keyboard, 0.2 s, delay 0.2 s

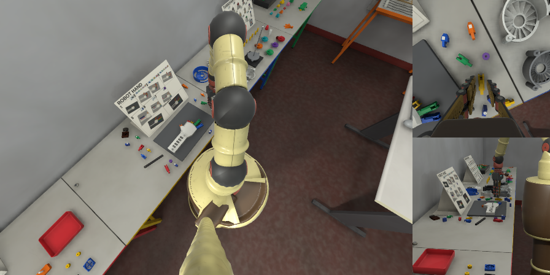R 50 927 673, 0 100 0, 90 0 44, 28. Camera 974, 0 91 40, 100 0 0

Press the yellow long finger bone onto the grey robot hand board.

> f5
